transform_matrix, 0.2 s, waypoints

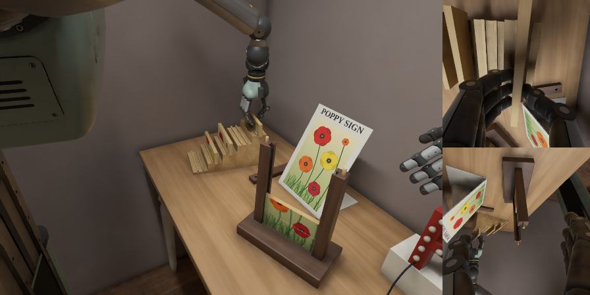R 627 -112 1130, -38 48 -79, -78 -62 0, 126, tips 0 -75 145, 23 74 147, 0 74 147, -23 74 147. L 558 468 937, 2 0 -100, 100 -3 2, 7, tips 0 14 145, 23 -10 147, 0 -10 147, -23 -10 147. Base. Camera 173 -411 1399, 24 82 -53, 96 -28 0
right matrix: 0.488 -0.784 -0.383 0.627 -0.619 -0.620 0.482 -0.112 -0.616 0.002 -0.788 1.130; gripper: 0.126; thumb: 0.000 -0.075 0.145; index: 0.023 0.074 0.147; middle: 0.000 0.074 0.147; ring: -0.023 0.074 0.147
left matrix: 0.029 0.999 0.017 0.558 1.000 -0.029 -0.001 0.468 -0.001 0.017 -1.000 0.937; gripper: 0.007; thumb: 0.000 0.014 0.145; index: 0.023 -0.010 0.147; middle: 0.000 -0.010 0.147; ring: -0.023 -0.010 0.147
base: 0.000 0.000 0.000

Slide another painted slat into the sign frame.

right matrix: 0.487 -0.785 -0.383 0.627 -0.619 -0.620 0.483 -0.112 -0.616 0.002 -0.788 1.130
left matrix: 0.029 0.999 0.017 0.558 1.000 -0.029 -0.002 0.467 -0.001 0.017 -1.000 0.944; gripper: 0.000; thumb: 0.000 0.001 0.139; index: 0.023 -0.002 0.144; middle: 0.000 -0.004 0.144; ring: -0.023 -0.004 0.144
